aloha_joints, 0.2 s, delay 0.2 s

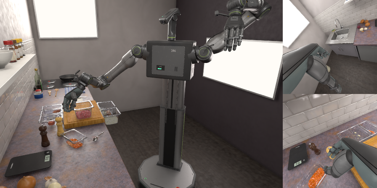R joints 13 47 108 23 -86 114, 646 -547 202, 59 30 -75, 11 -95 -29, 40, tips 18 27 148, 25 85 150, 5 85 149, -15 86 144, -33 88 130. L joints 23 135 124 119 -55 37, 442 405 637, 0 0 -100, -100 0 0, 114, tips 18 13 147, 25 -124 148, 5 -124 149, -15 -125 145, -33 -123 122. Torso joints 942. Camera 1582 399 722, -87 -37 -32, -39 92 0
[0.400, 2.363, 2.162, 2.076, -0.957, 0.648, 1.00, 0.018, 0.013, 0.147, 0.025, -0.124, 0.148, 0.005, -0.124, 0.149, -0.015, -0.125, 0.145, -0.033, -0.123, 0.122, 0.221, 0.821, 1.884, 0.401, -1.505, 1.996, 0.35, 0.018, 0.027, 0.148, 0.025, 0.085, 0.150, 0.005, 0.085, 0.149, -0.015, 0.086, 0.144, -0.033, 0.088, 0.130, 0.942]

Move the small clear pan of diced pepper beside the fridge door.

[0.403, 2.361, 2.163, 2.076, -0.959, 0.650, 1.00, 0.018, 0.013, 0.147, 0.025, -0.124, 0.148, 0.005, -0.124, 0.149, -0.015, -0.125, 0.145, -0.033, -0.123, 0.122, 0.256, 0.536, 1.778, 0.052, -1.558, 2.030, 0.35, 0.018, 0.027, 0.148, 0.025, 0.085, 0.149, 0.004, 0.085, 0.150, -0.015, 0.087, 0.144, -0.033, 0.088, 0.130, 0.942]
